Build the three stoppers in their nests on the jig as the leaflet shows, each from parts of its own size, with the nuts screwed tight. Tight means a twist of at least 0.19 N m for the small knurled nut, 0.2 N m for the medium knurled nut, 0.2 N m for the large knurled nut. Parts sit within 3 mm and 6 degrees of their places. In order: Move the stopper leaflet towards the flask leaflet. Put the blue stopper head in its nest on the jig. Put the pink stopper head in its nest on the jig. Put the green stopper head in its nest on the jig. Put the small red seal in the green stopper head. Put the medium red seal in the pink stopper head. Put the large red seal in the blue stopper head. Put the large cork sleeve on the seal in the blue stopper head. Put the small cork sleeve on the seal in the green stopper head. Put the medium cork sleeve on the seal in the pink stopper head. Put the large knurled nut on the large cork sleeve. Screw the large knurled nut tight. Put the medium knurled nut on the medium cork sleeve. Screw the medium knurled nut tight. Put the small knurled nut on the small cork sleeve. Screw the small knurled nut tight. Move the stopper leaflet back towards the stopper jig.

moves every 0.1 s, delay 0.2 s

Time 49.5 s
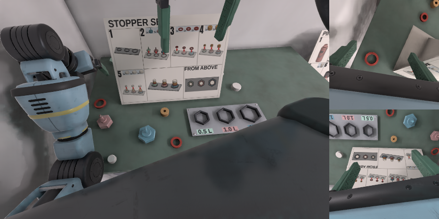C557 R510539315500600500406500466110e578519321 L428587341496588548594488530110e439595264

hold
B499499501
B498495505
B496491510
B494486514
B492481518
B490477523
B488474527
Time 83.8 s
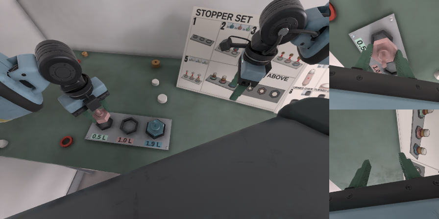C557 R555587325500600500533500594060e625534293 L443600308500600500568500574046e382549261

L528511494500496499500
L514513498
L505509500
hold
hold
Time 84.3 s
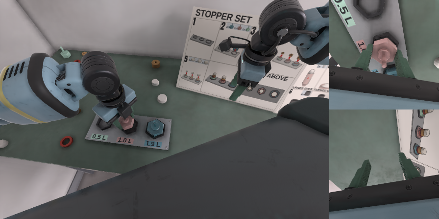C557 R555588325500600500533500594060e625534293 L462604305500600500561500579046e393553269

hold
L499501500
hold
L499502500
L499503500
L499505500
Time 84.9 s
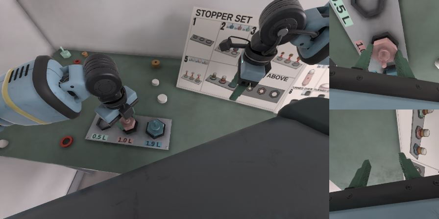C557 R555588325500600500533500594060e625534293 L462605305500600500562500579046e393553269

L500505500
L501504500
L501504500
L500505500
L500506501
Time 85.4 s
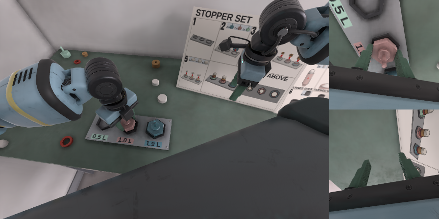C557 R555588325500600500533500594060e625534293 L462608305500600500562500579046e393554269

L500505501
hold
hold
L499501500500500500514
L499501500500500500512
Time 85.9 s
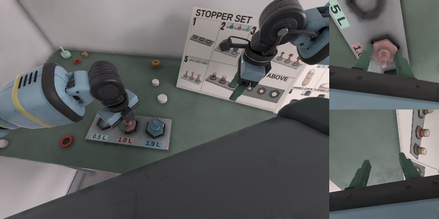C556 R555588325500600500533500594060e625534293 L462610305500600500562500579046e394555269

hold
hold
L501494500
L501483500
L501471500
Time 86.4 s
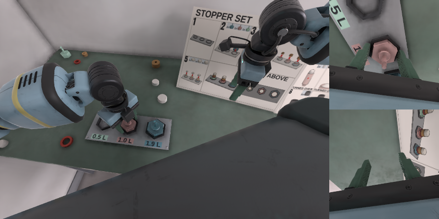C557 R555588325500600500533500594060e625534293 L462610305500600500561500579058e394556269

L501462500e501477504
L501463500
L500472500
L499484500
hold
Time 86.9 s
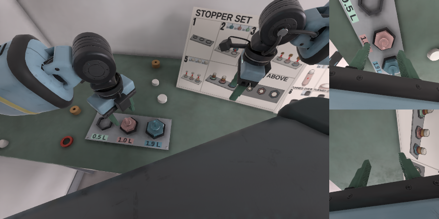C556 R555588325500600500533500594060e625534293 L462593305500600500562500579058e394547270

hold
hold
B500501499
B501504495
B502509488
B504514482
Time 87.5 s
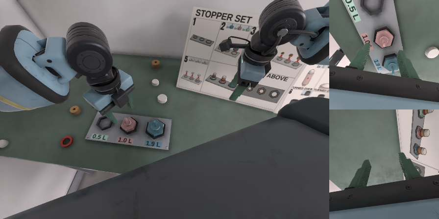C557 R555588325500600500533500594060e625534293 L462590305500600500562500579058e393545270

B505518477
B506522472
B507525466
B508528462
B508531459
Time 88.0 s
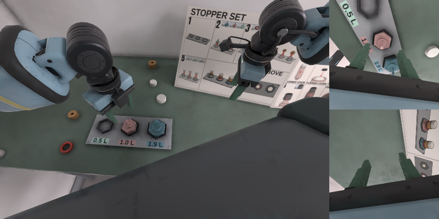C557 R555588325500600500533500594060e625534293 L462590305500600500561500579058e393545270

B509533456
B510535453
B510536452
B510537452
B510536452
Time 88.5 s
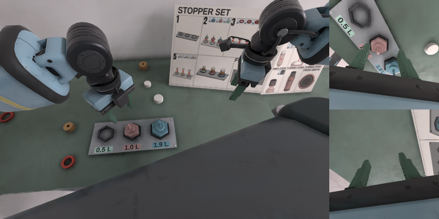C556 R555588325500600500533500594060e625534293 L462590305500600500561500579058e394545270

B510536452
B510535454
B510533456
B509530460
B507527464
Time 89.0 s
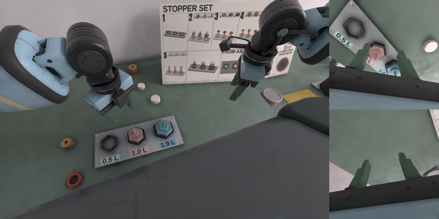C556 R555588325500600500533500594060e625534293 L462590305500600500562500579058e394545270

B506524468
B505520472
B504517478
B503513484
B502508489
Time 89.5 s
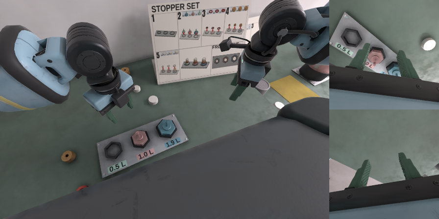C556 R555588325500600500533500594060e625534293 L462590305500600500562500579058e394545270

hold
hold
hold
hold
hold
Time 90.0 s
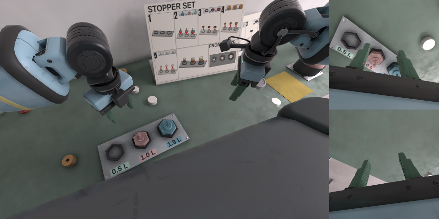C557 R555588325500600500533500594060e625534293 L462590305500600500562500579058e394545270

hold
hold
L490500502500501501506
L477501503501503501500
L465501504502504501500
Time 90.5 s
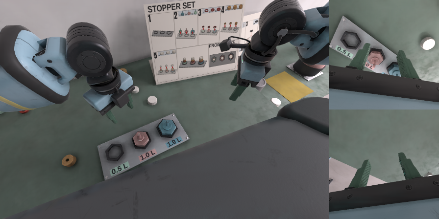C557 R555588325500600500533500594060e625534293 L462590305500600500562500579058e394545270

L456501505502505502500
L453500507502506503500
L452499508502506503500
L451499509502506503500e477495476
L450500508502506503500e479495476
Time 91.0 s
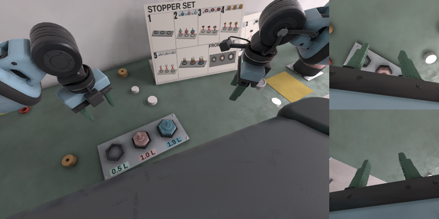C557 R555588325500600500533500594060e625534293 L443591308497600503568500573064e382545261

L450500507503505502500e480497475
L450500507503505502500
L451500508502506503500
L451501508502506503500
L451501509503506502500
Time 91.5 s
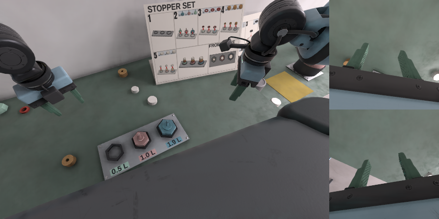C557 R555588325500600500533500594060e625534293 L415591312494599508575499566064e371544248

L452500509503506502500
L452501508503505502500e492497485
L451502508503505502500e493497486
L451500508503506502500e494499487
L452500508503506502500e496500491
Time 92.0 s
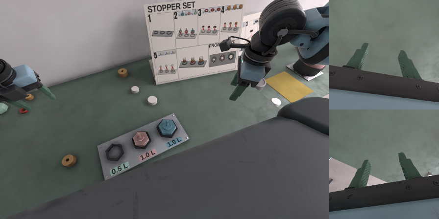C557 R555588325500600500533500594060e625534293 L389591317491599514582500557064e365543238

L452500509503506502500e498501496
L452501509503505502500e499500497
L453501508503505502500
L453500507503506502500
L453500507504506502500
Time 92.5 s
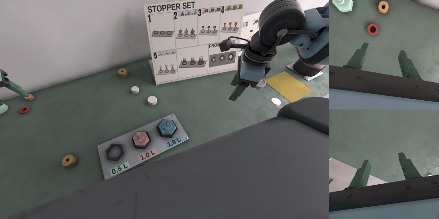C557 R555588325500600500533500594060e625534293 L362592322490597520588499547064e363544234

L452501507504506502500
L453502507503506502500
L457503507503505502500
L470507505502503502500
L483511503501502501500
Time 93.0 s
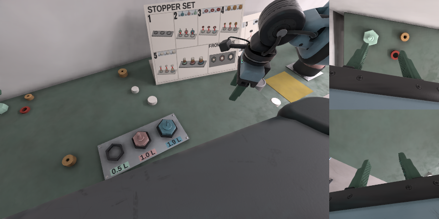C556 R555588326500600500533500594060e625534293 L335592326490596527593499537064e365544238

L493508501
hold
hold
hold
L501510499
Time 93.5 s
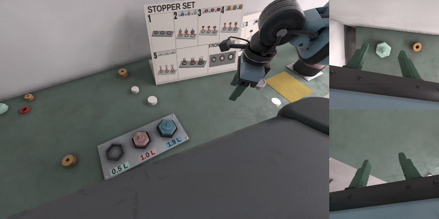C557 R555588326500600500533500594060e625534293 L326596327490595529594500533064e368546243

L502520498501499500500
L501528498501498500500
L500530498e499510499
L500526499
L499517500
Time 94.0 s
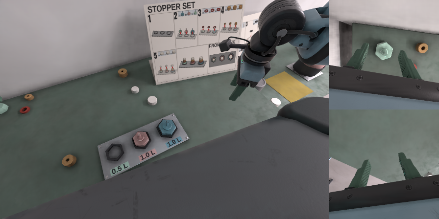C556 R555588326500600500533500594060e625534293 L327605326489595530594500535064e367549241

L500508500
hold
hold
L500500500500500500466
hold
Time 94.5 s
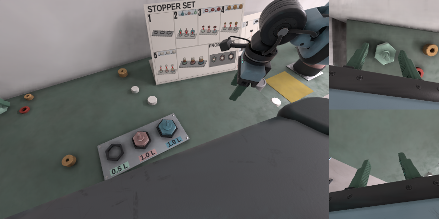C557 R555588325500600500533500594060e625534293 L327611326489595530594500535064e367552241

hold
hold
hold
hold
L501490500500501500500
L504479500500503500500
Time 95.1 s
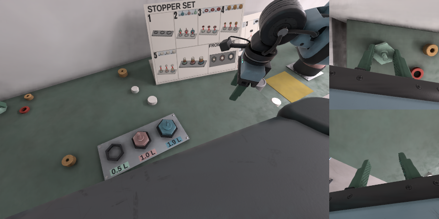C557 R555588325500600500533500594060e625534293 L327611326489595530594500535039e367552241

L515474499500509500500
L528476499500515500500
L539484500500518500500
L546492501499518500500
L547498501499518500500e496497491
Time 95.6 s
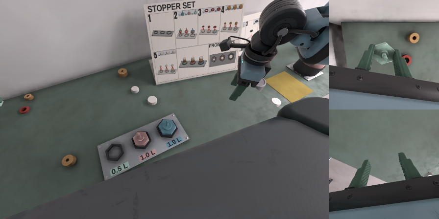C556 R555588325500600500533500594060e625534293 L335600326494595531598500519039e364548236

L546501500500519499500
L546501500500519499500
L546500500500518499500
L546500499500518499500
L546500497500518500500
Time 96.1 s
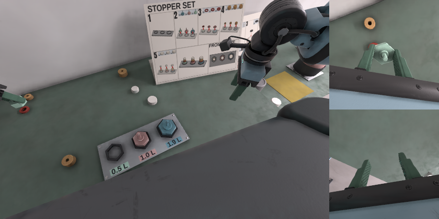C556 R555588325500600500533500594060e625534293 L361599326505595531599500484039e362548232

L546499496500518500500
L546499496500518500500e502499505
L546499494499519499500e502498505
L545499490499519499500
L544500486500518500500
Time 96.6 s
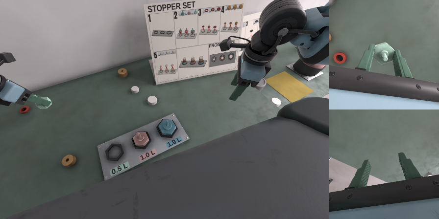C556 R555588325500600500533500594060e625534293 L386599323515595528588501452039e363549232

L543500482500518500500
L541500479500518500500
L539500477500518499500
L539501475500518499500
L539502474499518500500e501499502
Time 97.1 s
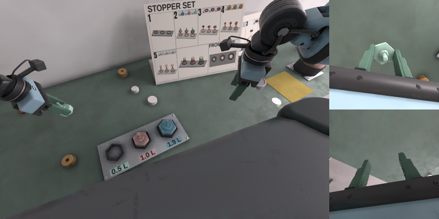C557 R555588325500600500533500594060e625534293 L410599314523595521566501425039e363550233

L537501473499519500500
L536499473500519500500
L536501472500518499500
L536500472500518499500
L537500472499518500500
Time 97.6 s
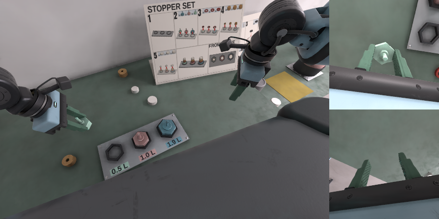C557 R555588325500600500533500594060e625534293 L430599299529595512535501406039e364551234

L537500472499518500500e508500516
L535503472500518500500
L531505474500516500500
L521510482500511500500
L509513491500507500500
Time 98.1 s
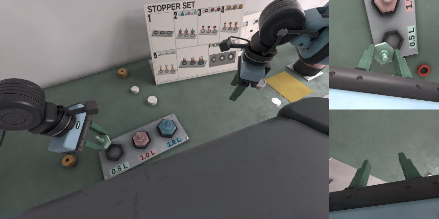C557 R555588325500600500533500594060e625534293 L450600284531595501502500400039e367552241

L503509497
hold
L500500500
hold
hold
L500500500
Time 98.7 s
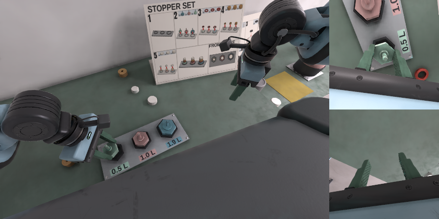C557 R555588325500600500533500594060e625534293 L454604280531595498493500400039e369555244

L501501500
L501503500
L501505500
L501506500
L500506500
L500506500
L500505500
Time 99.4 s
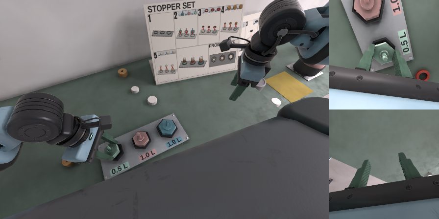C557 R555588325500600500533500594060e625534293 L454606280531595498493500400039e370557244

L500506500
L499506500
L499504500
hold
hold
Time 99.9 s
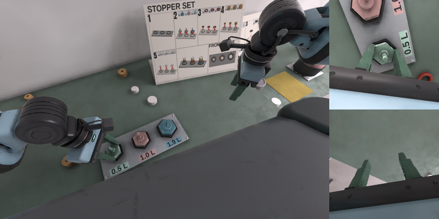C557 R555588325500600500533500594060e625534293 L455609280532595498493500400039e370558243

L499501500499500500514
L499501500499500500512
L499500500500500500500
hold
L500498500
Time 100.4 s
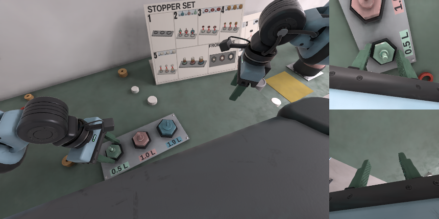C557 R555588325500600500533500594060e625534293 L454609280531595497493500400052e370558244

L500489500
L499479501
L495475502500497501500
L490478504500494501506
L485485506500489502500e494487493
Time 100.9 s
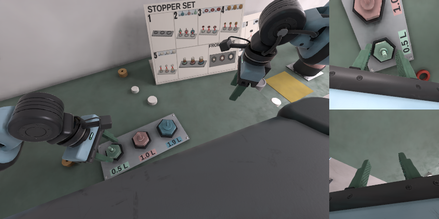C557 R555588325500600500533500594060e625534293 L454604280531595498493500400051e370556244

L481492508500484503500e493488491
L478497509499482504500
L476498508499482504500
L476498508499483504500
L476499509499483504500
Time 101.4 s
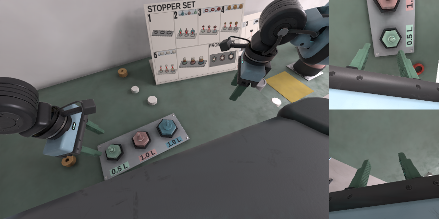C557 R555588325500600500533500594060e625534293 L445597284526596504517500401057e366550240

L477500510499482504500
L478501510498482504500
L478502510498482504500
L478502511498482504500
L477501510497483504500
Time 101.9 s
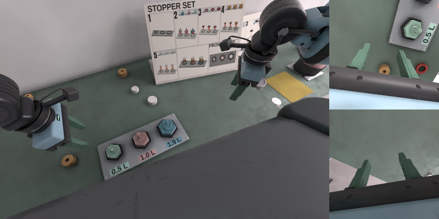C557 R555587325500600500533500594060e625534293 L433597289517598509549500413057e364548235

L477501510497483503500
L477501509497482503500e499495498
L478500509497482503500
L479500510497482503500
L479501511497482502500
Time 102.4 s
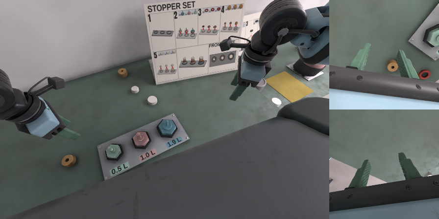C557 R555588325500600500533500594060e625534293 L420598294508599508575500434057e363547234

L479501511497483502500
L478500510496483502500
L477500510496483502500
L476500511497485501500
L469500513499491501500
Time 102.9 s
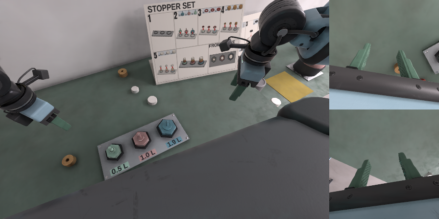C557 R555588325500600500533500594060e625534293 L408598300502600503593500463057e364546235

L461500515
L458502516e500497501
L457504518e501496503
L456503519500500500500
L456502518
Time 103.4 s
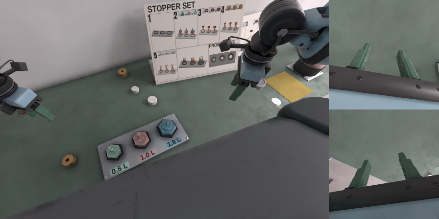C556 R555588325500600500533500594060e625534293 L390598308500600500597500477057e364546235

L456502518
L457502519
L459504520
L462506518
L472509513
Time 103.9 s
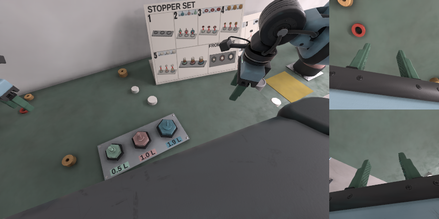C556 R555588325500600500533500594060e625534293 L366600318501600500597499477057e367545241

L484510507
L493507503
hold
hold
hold
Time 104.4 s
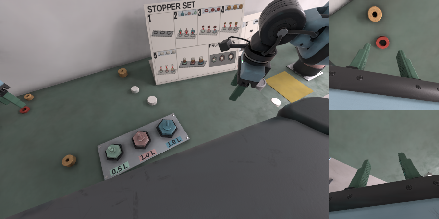C557 R555588325500600500533500594060e625534293 L353604324500600500597500477057e372547249

L499507500
L498514500
L498519500
L498520501
L498518500
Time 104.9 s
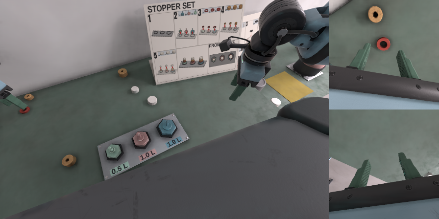C557 R555588325500600500533500594060e625534293 L352607324500600500597500477057e372548250

L499512501
hold
L500501500
L499500500500500500466
hold
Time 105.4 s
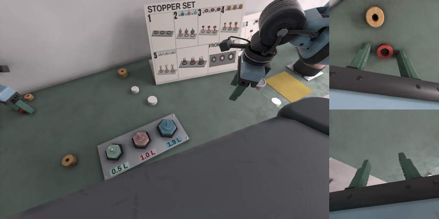C557 R555588325500600500533500594060e625534293 L352614324500600500597500477057e374552251

L500500500
hold
hold
hold
hold
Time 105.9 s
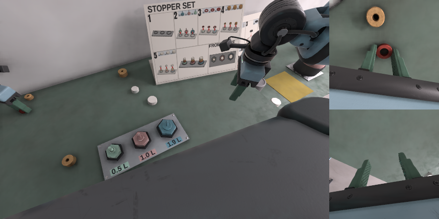C557 R555588325500600500533500594060e625534293 L352614324500600500597500477032e374552251

hold
L501489501
L505478500e495487496
L517473494e488484486
L530474487
L539479483
L545487481
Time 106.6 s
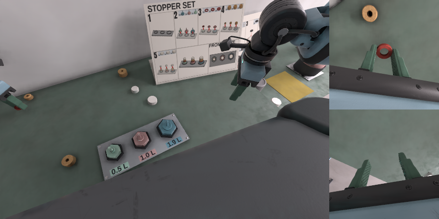C557 R555588325500600500533500594060e625534293 L357605322500600500597500477032e371547248

L548492480
L550494479
L552495479
L553495479e498497495
L552496479
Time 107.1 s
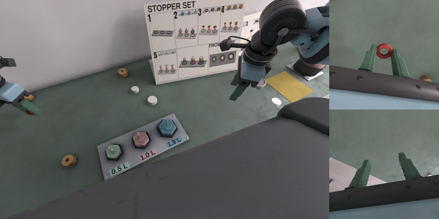C557 R555588325500600500533500594060e625534293 L382599312499600501597501477032e365545237

L552497479
L551499478
L549498478
L549497478
L549495478e508497516
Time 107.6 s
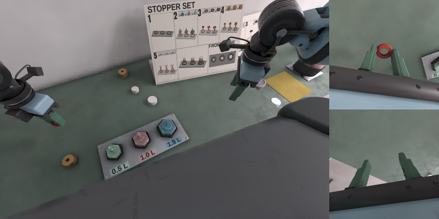C557 R555588326500600500533500594060e625534293 L410597300500600500597500477032e364546237

L548495478
L548496479
L549497480
L548500481
L541508483
